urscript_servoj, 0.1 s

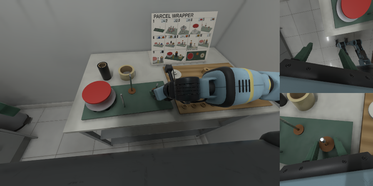R joints 112 46 -95 132 -139 70 -109, 493 -113 50, 58 25 -78, 40 -92 0, 43. L joints 132 77 -64 134 -66 109 -141, 339 328 241, 9 -4 -99, -38 -92 0, 80. Torso joints 350. Base. Head -5 54. Camera 206 -6 441, 58 -5 -81, -8 -100 0
servoj([1.9575, 0.7976, -1.6534, 2.2957, -2.4212, 1.2227, -1.8999]) # right
rq_move(155) # right
servoj([2.2990, 1.3447, -1.1238, 2.3322, -1.1473, 1.9020, -2.4561]) # left
rq_move(69) # left
set_torso([0.350])
set_base([0.000, 0.000, 0.0000])
set_head([-0.0804, 0.9492])

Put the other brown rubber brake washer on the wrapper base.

servoj([1.9461, 0.7990, -1.6597, 2.2903, -2.4335, 1.2156, -1.9001]) # right
rq_move(169) # right
servoj([2.2994, 1.3444, -1.1235, 2.3326, -1.1468, 1.9022, -2.4552]) # left
set_base([0.000, 0.000, -0.0001])
